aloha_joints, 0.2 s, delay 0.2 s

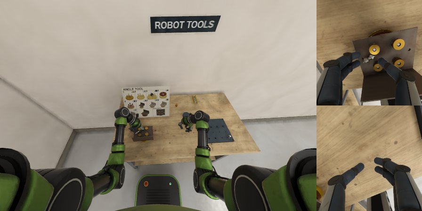R joints 9 3 101 39 -92 110, 502 -218 77, 0 0 -100, -40 -92 0, 23, tips 0 -20 146, 12 20 147, -12 20 147. L joints 2 6 99 41 -110 89, 483 170 86, 0 0 -100, -21 -98 0, 40, tips 0 29 146, 12 -28 147, -12 -28 147. Torso joints 707. Base. Head 0 52. Camera 109 0 887, 62 0 -79, 0 -100 0
[0.043, 0.098, 1.730, 0.722, -1.923, 1.545, 0.32, 0.000, 0.029, 0.146, 0.012, -0.028, 0.147, -0.012, -0.028, 0.147, 0.157, 0.047, 1.764, 0.672, -1.599, 1.914, 0.18, 0.000, -0.020, 0.146, 0.012, 0.020, 0.147, -0.012, 0.020, 0.147, 0.707, 0.000, 0.000, 0.000, 0.001, 0.901]

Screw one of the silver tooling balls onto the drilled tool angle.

[0.047, 0.090, 1.694, 0.712, -1.892, 1.512, 0.31, 0.000, 0.029, 0.146, 0.012, -0.028, 0.147, -0.012, -0.028, 0.147, 0.157, 0.047, 1.764, 0.672, -1.599, 1.914, 0.18, 0.000, -0.020, 0.146, 0.012, 0.020, 0.146, -0.012, 0.020, 0.147, 0.707, 0.000, 0.000, 0.000, -0.001, 0.901]
